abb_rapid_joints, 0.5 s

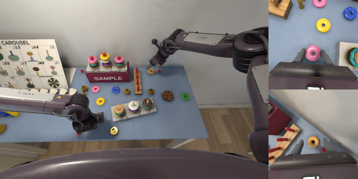R joints 94 22 -125 59 -35 19 -83, 698 -145 71, 31 28 -91, 67 -74 0, 68. L joints 85 48 -124 130 -61 -51 -1, 356 198 15, 41 10 -91, 22 -98 -1, 56. Torso joints 753. Base. Head -2 56. Camera 128 -2 632, 55 -2 -83, -4 -100 0
T_ROB_R: MoveAbsJ [94.3,22.2,-125.4,59.1,-35.4,18.7,-82.7], vmax, fine, tool0;
T_ROB_R: g_MoveTo 68.0;
T_ROB_L: MoveAbsJ [85.2,48.3,-124.3,130.4,-61.3,-51.2,-1.0], vmax, fine, tool0;
T_ROB_L: g_MoveTo 55.9;
Set_torso [753.5];
Set_base [0.0,0.0,0.0];
Set_head [-2.1,56.1];

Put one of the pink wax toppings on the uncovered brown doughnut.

T_ROB_L: MoveAbsJ [86.6,48.8,-123.0,132.0,-64.6,-49.7,1.3], vmax, fine, tool0;
T_ROB_L: g_MoveTo 53.2;
Set_base [0.0,0.1,0.0];
